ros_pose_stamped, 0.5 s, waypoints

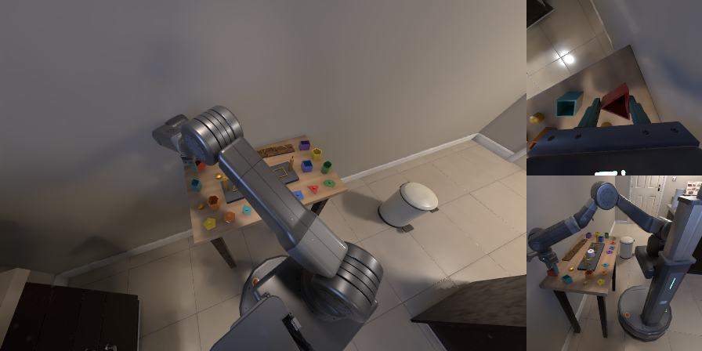R -63 701 877, 0 0 -100, 60 80 0, 49. Base. Head 54 52. Camera -129 66 1519, 36 49 -79, 81 -58 0
pose: {position: {x: -0.0628, y: 0.7008, z: 0.8768}, orientation: {x: 0.314, y: 0.950, z: 0.001, w: 0.000}}
gripper: {position: 0.0486}
base: {forward: 0.0000, left: 0.0000, turn_left: 0.000}
head: {pan: 0.951, tilt: 0.915}

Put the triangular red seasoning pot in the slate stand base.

pose: {position: {x: 0.0037, y: 0.5665, z: 0.9892}, orientation: {x: 0.511, y: 0.860, z: 0.001, w: -0.001}}
gripper: {position: 0.0391}
base: {forward: 0.0002, left: -0.0001, turn_left: -0.001}
